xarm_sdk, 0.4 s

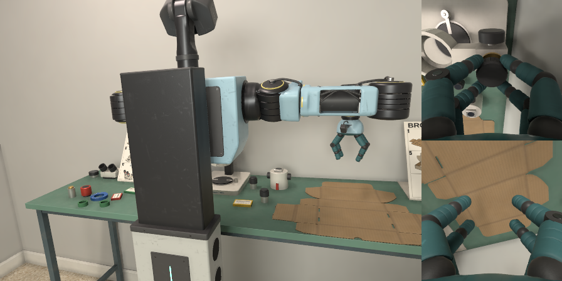R 378 -462 959, 0 0 -100, 34 94 0, 50, tips 19 -33 131, 19 33 131, -19 33 131, -19 -32 131. L 584 49 974, 0 0 -100, 100 -4 0, 19, tips 20 17 130, 19 -18 131, -19 -14 130, -19 14 130. Base. Camera -751 -347 1262, 92 33 -20, 32 -94 -7
right.set_servo_cartesian([378.4, -462.3, 959.1, 179.8, 0.1, 160.3])
right.set_gripper_position(378)
right.move_thumb(18.6, -33.0, 130.8)
right.move_index(18.6, 32.8, 131.1)
right.move_middle(-18.6, 33.1, 130.8)
right.move_ring(-18.6, -32.5, 130.7)
left.set_servo_cartesian([584.4, 49.4, 974.2, -180.0, 0.1, 87.9])
left.set_gripper_position(146)
left.move_thumb(19.5, 17.5, 130.3)
left.move_index(18.6, -17.9, 131.1)
left.move_middle(-18.6, -14.0, 130.3)
left.move_ring(-18.6, 14.4, 130.5)
base.move(0.0, 0.0, 0.0)

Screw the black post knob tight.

right.set_servo_cartesian([378.5, -461.5, 959.5, 179.9, 0.1, 160.3])
right.set_gripper_position(377)
right.move_thumb(18.6, -33.4, 130.7)
right.move_index(18.6, 32.7, 131.1)
right.move_middle(-18.6, 32.8, 130.8)
right.move_ring(-18.6, -33.4, 130.7)
left.set_servo_cartesian([583.9, 53.2, 975.1, -183.6, -0.4, 88.4])
left.set_gripper_position(52)
left.move_thumb(19.5, 19.0, 130.3)
left.move_index(18.6, -18.5, 131.1)
left.move_middle(-18.6, -14.6, 130.3)
left.move_ring(-18.6, 16.0, 130.5)
base.move(0.1, 0.1, 0.0)
